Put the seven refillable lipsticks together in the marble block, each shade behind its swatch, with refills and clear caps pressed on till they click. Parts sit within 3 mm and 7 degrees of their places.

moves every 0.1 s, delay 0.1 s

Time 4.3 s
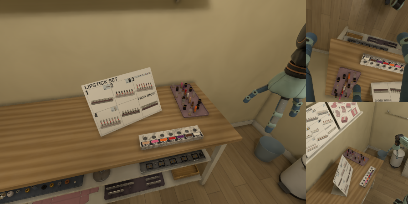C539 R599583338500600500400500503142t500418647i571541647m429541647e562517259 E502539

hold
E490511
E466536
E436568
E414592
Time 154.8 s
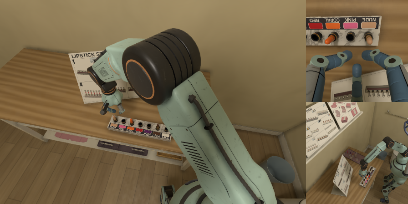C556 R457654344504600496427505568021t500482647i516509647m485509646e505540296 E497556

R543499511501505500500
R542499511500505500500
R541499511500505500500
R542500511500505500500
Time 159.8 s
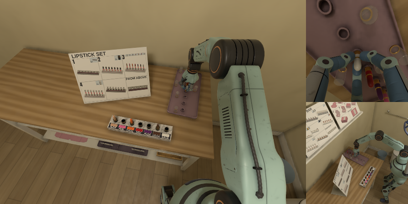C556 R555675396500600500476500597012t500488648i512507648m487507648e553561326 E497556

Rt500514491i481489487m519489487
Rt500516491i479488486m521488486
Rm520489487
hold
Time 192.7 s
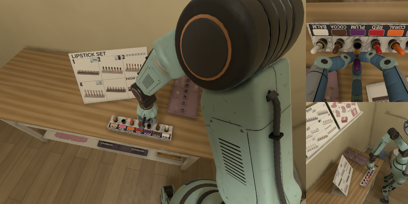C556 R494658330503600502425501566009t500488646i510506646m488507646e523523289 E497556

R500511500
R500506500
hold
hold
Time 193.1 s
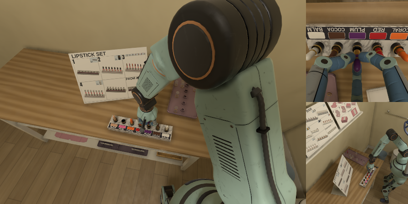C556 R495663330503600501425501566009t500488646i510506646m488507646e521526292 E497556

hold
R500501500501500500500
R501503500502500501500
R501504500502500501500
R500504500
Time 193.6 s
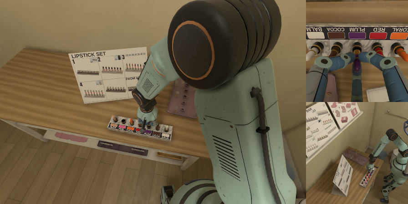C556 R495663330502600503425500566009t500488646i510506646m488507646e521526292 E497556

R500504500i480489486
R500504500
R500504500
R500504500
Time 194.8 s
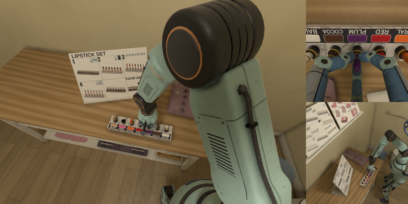C556 R495669330502600504425499566009t500488646i510506646m488507646e519529295 E497556

R500504500
R500504500
R500503500
hold
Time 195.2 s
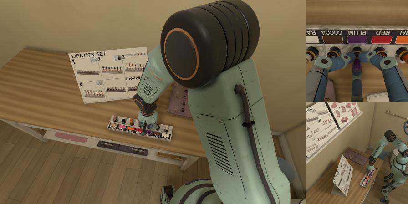C556 R495670330502600504425499566009t500488646i510506646m488506646e519530296 E497556

R500500500
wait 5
R500501501t500507497i490494494m510494495
Rt500501500i499500500m501500500
Rt500498500i502501500m498501500
Rt500496500i503502500m497502500
hold
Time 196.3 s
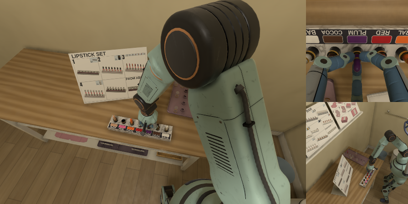C556 R495670330502600504425499566013t500486646i512507647m487507647e519530296 E497556

Rm498501500
Ri502501500
Rt500499500i502501500
hold
R500499500t500499500i501501500
R500497499
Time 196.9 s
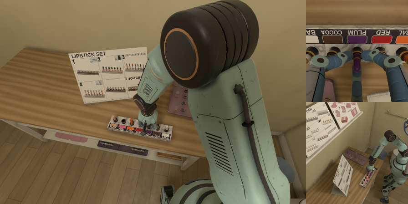C556 R495670330502600504425499566019t500483646i515508646m485509646e519530296 E497556

R500495499t500499500
R500492500
R500489500
R500486500
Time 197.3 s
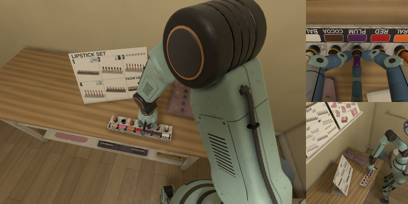C556 R495667330502600504425499566020t500482646i516509646m485509646e520529295 E497556

R500484500
R500485500
R500488500
R500493500
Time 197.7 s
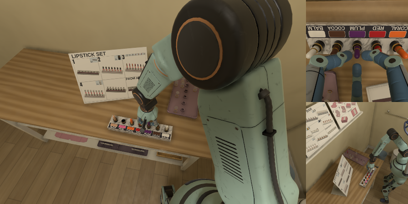C556 R495661330502600504425498566020t500482646i516509646m485509646e522525291 E497556

R500497500
hold
hold
R502496504
R505491508
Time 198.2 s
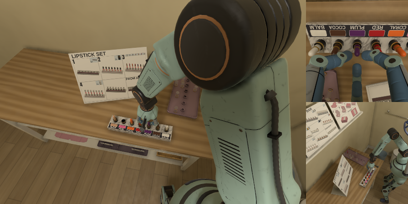C556 R495659330502600504425499566020t500482646i516509646m485509646e523524290 E497556

R510488513500499500500
R515489518501496499500
R520493525502491498500
R525496531503487498500
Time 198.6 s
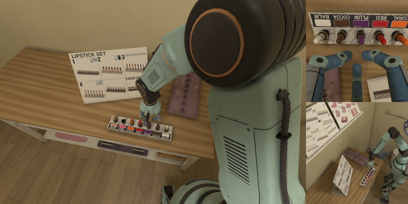C556 R499655335502600504423499564020t500482646i516509646m485509646e526522290 E497556

R528498534503485498500
R529498534503484497500
R529499534503484497500
R528499534504485497500
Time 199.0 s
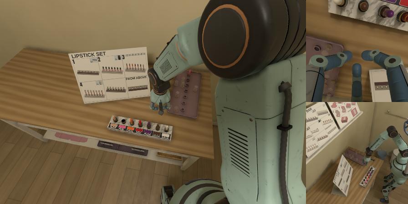C556 R511653350503600509411499546020t500482646i516509646m485509646e532524294 E497556

R529499535504487498500
R529499534503489498500
R529499534502490498500
R528499535502490498500
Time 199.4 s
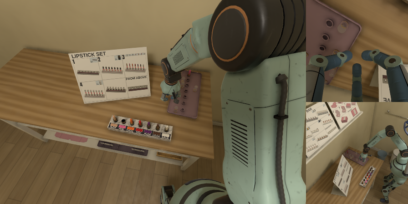C556 R523653365504599514404500527020t500482646i516509646m485509646e537527300 E497556

R528500535503491498500
R528500535503491499500
R528500534502491499500
R528500535502491498500
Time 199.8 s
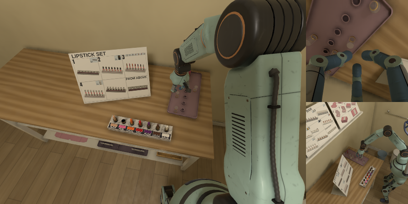C556 R536653380504598517401501513020t500482646i516509646m485509646e543532306 E497556

R528500535503491498500
R527501534503491498500
R528501535503491498500
R528500535502491499500
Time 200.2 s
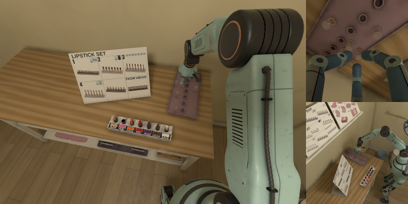C556 R548653396503598520400504499020t500482646i516509646m485509646e549540313 E497556

R527500534502491499500
R526500535503491499500
R521501537502493499500
R515502539502496499500
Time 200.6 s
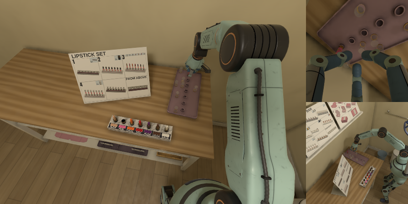C556 R560653411502597523401505485020t500482646i516509646m485509646e555550320 E497556

R508504542
R504507540
R502513527
R501519513
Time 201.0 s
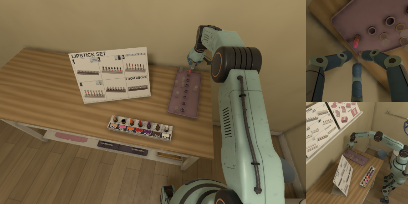C556 R564655428502597524402506481020t500482646i516509646m485509646e558572329 E497556

R500518505
R500514502
R500508501
R500503500500500500500
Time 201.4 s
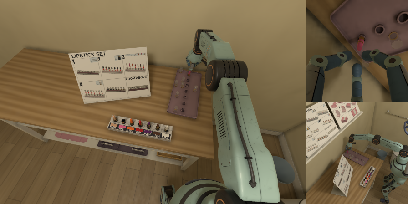C556 R564662432502597525402507481020t500482646i516509646m485509646e558582332 E497556

hold
hold
R500503501
R500507501
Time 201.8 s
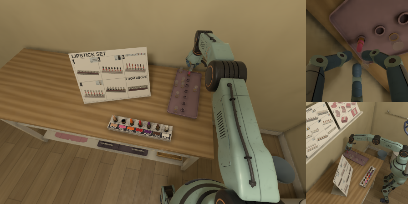C556 R564663432502597525402506481020t500482646i516509646m485509646e558583332 E497556

R500512500
R500515500
R500517500
R500517500
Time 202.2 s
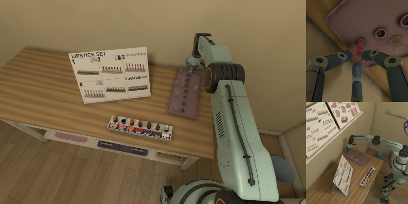C556 R564667432502597525402506481020t500482646i516509646m485509646e558587332 E497556

R500516500
R501513500
R501508500
R500504500
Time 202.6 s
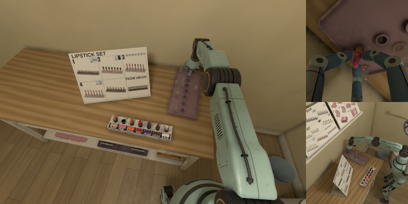C556 R564674432502597525402506481020t500482646i516509646m485509646e558591332 E497556

hold
R500501500
hold
hold
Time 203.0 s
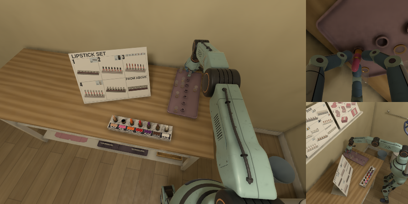C556 R564675432502597525402506481020t500482646i516509646m485509646e558592333 E497556

Rt500504500i496498500m504498500
hold
Rt500504500m504498500
Rt500504500i496498500m504498500
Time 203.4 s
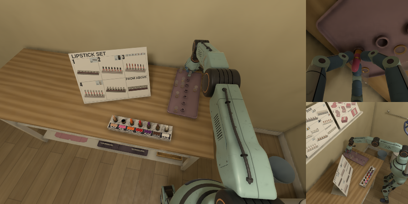C556 R565675432502597525402507481014t500485646i513508647m487507647e558592332 E497556

Rt500502499i497498498m503498498
Rt500507496i490494494m511494493
Rt500513493i483490489m518490488
Rt500515492i481489487m519489487
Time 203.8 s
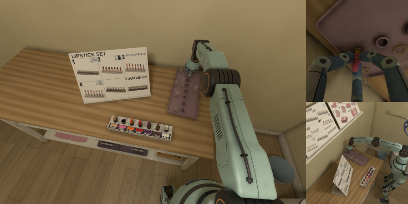C556 R565675432502597525402506481010t500486646i512507646m489506646e558592332 E497556

Rm518489488
R500499500i482490488
R500493500
R500487500m517489489
R500479500
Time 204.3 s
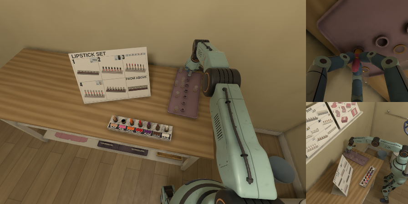C556 R565674432502597525402507481009t500487646i511506645m490506645e558591332 E497556

R500473500
R500465499
R499462497
R494467491499502500500
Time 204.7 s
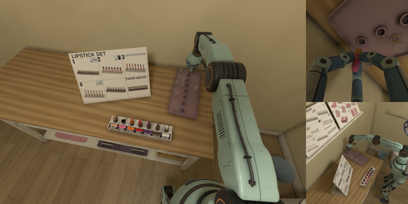C556 R564662432502597525402507481009t500487646i511506645m490506645e558582331 E497556

R487477482499504500500
R481488472499506500500
R477495464499508501500
R476498461499509501500
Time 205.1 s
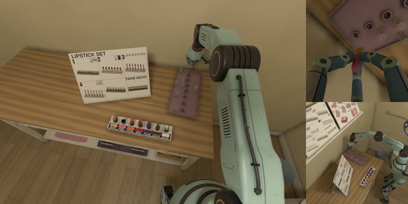C556 R560652424503597524401506487009t500487646i511506645m490506645e555564327 E497556

R475499461498509501500
R475501461498508500500
R475501462498508500500
R476500462498509501500
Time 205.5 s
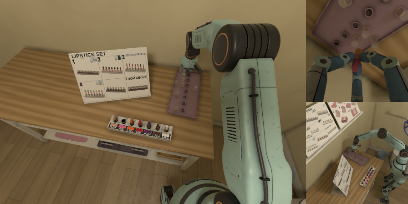C556 R549652407505597523400505500009t500487646i511506645m490506645e549547318 E497556

R477500462498509501500
R476500462498508501500
R476500462498508501500i483489489
R476500462498508500500
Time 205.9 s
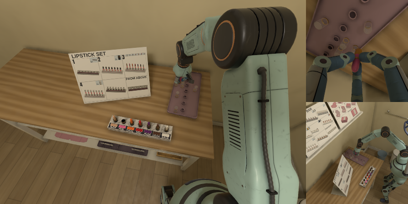C556 R538652391507598521401504513009t500487646i511506645m490506645e543536310 E497556

R476500462498508500500
R475500462498509501500
R475500462498509501500
R474500463499508501500
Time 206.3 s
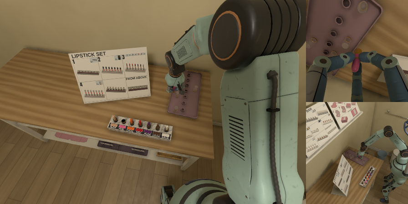C556 R528652374509598518403504526009t500487646i511506645m490506645e538529302 E497556

R472501467499508501500
R468501473498508500500
R463501479498508500500
R460501483498507501500
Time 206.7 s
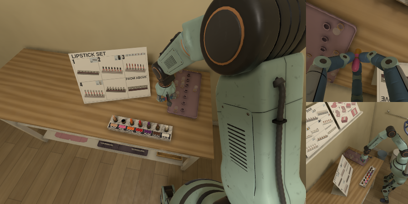C556 R515652359510598515407504538009t500487646i510506645m490506645e532525296 E497556

R458501484498507501500
R457501484499507501500
R457501483499508501500
R457501484499508501500t500515492i484489490m516489490
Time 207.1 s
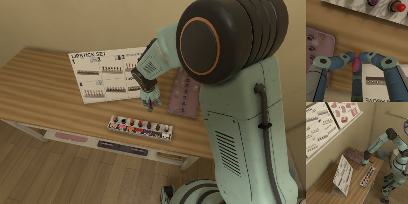C556 R497652351511599513412504548009t500487646i510506645m490506645e523527294 E497556

R458501485499507501500
R457501485499507501500
R457501484499507501500
R458501484499507501500
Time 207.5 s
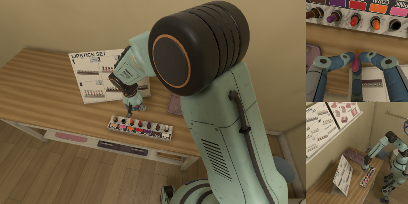C556 R478653344512599510418504558009t500487646i510506645m490506646e513530292 E497556

R460502485499507501500
R469508488499506501500
R479515492499504501500
R489519496i485489490m516488489
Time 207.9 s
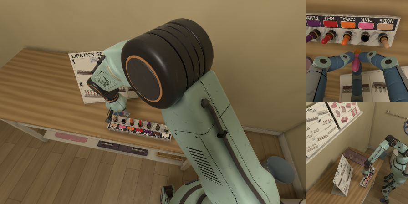C556 R462654338512599508425504566009t500487646i510506645m490506646e504535291 E497556

R497519499
R500514500
R501509500
R500504500
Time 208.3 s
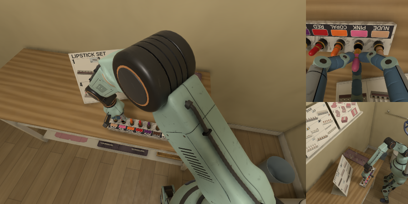C556 R459662337512599507426504567009t500487646i510506645m490506646e500540292 E497556

hold
R500500500
hold
hold
R501502501
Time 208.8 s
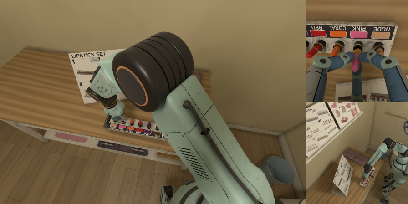C556 R459663337512599507426504567009t500487646i510506645m490506646e500541293 E497556

R501504502499500501500
R501504502
R501504501499500500500
R500504500
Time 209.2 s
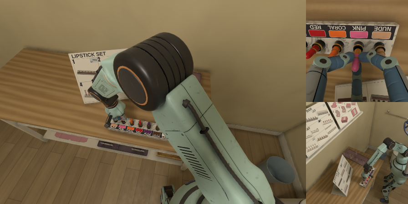C556 R459664337511599506425504567009t500487646i510506645m490506646e500541294 E497556

R500504500
R500504500
R500504500t500516491i486488490m515488489
R500504500
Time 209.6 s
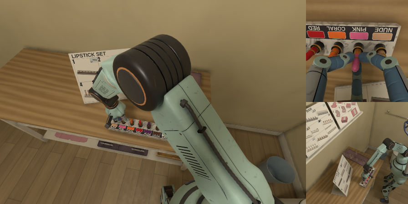C556 R459666337511599505425505566009t500487646i510506645m490506646e500542294 E497556

R500504500
R500504500
R500504500
R500504500
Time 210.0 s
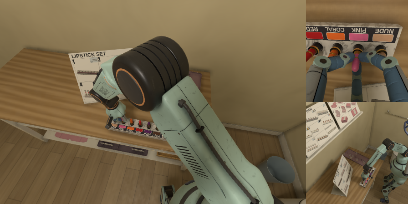C556 R459668337511599505425505566009t500487646i510506645m490505646e499543295 E497556

R500504500
R500504500
R500504500
R500504500
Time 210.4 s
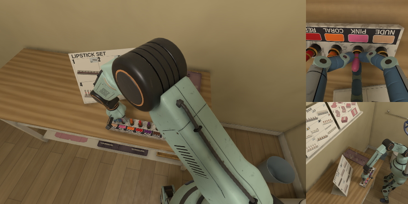C556 R459670338511599505425505566009t500487646i510506645m490505646e499545295 E497556

R500503500
R501504500
hold
R500500500
hold
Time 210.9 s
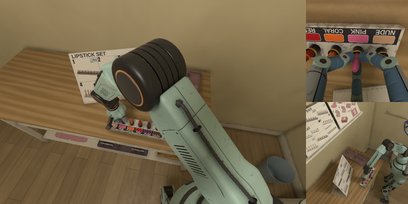C556 R459670338511599506425504566009t500487646i510506645m490505645e498545296 E497556

hold
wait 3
Rt500512493i490491493m511491493
Rt500504498i496497498m504497498
Rt500499500i501501500m499501500
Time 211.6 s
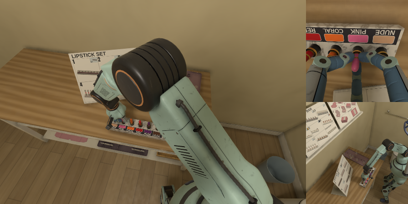C556 R459670338511599505425505566009t500486646i511505645m490505646e498545296 E497556

Rt500497500i503502500m497502500
Ri502501500
hold
Rt500501500
R500499500t500501500
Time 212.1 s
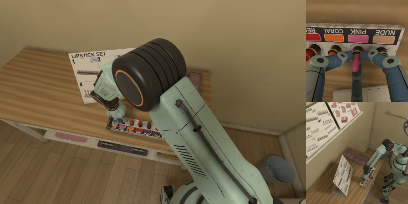C556 R459670338511599505425505566015t500483646i513507645m487507646e498545296 E497556

R500498500
R500496500
R500494500
R500490500
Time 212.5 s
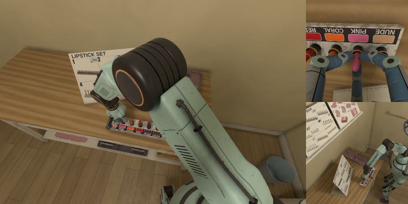C556 R459669338511599506425505566015t500484646i513507645m487507646e499544295 E497556

R500487500t500499500i502501500m498501500
R500484500i502502501m498501501
R500484500t500498501i502502501
R500486500m499501501
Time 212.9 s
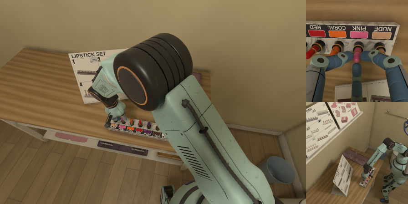C556 R459664338511599506425504567017t500483646i514508646m486508646e500541294 E497556

R500489501
R500494500
Ri501500500
hold
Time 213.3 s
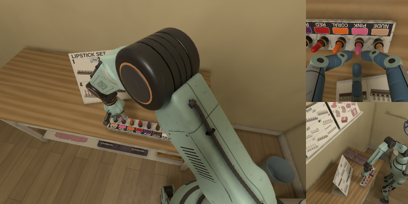C556 R459659338511599506425505566020t500482647i515509646m485509647e502539292 E497556

hold
R504496502t500497500i503502500m497502500
R509492503
R515490504
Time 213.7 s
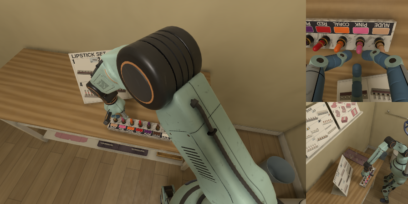C556 R461658338511599506425505566023t500480647i517509646m484509647e503538292 E497556

R520490505
R528493508499500501500
R536497511
R540499512499500502500
